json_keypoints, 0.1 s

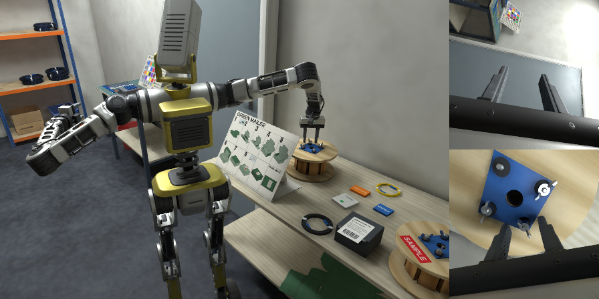R 60 -634 946, 0 0 -100, 45 89 0, 43. L 419 394 1129, 91 -41 0, 0 0 100, 50. Base. Camera -1119 223 1620, 84 -29 -46, -34 -94 -2
{"right": {"points": [60.2, -633.2, 1065.7, 45.5, -661.8, 945.8, 74.1, -605.4, 945.6]}, "left": {"points": [308.9, 442.4, 1128.8, 418.7, 393.7, 1163.5, 418.6, 393.7, 1093.6]}, "base": [0.0, 0.0, 0.000]}

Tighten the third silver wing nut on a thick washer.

{"right": {"points": [60.3, -633.0, 1065.6, 54.5, -643.7, 945.6, 65.1, -623.0, 945.5]}, "left": {"points": [308.8, 442.3, 1128.6, 418.5, 393.6, 1163.3, 418.4, 393.6, 1093.4]}}
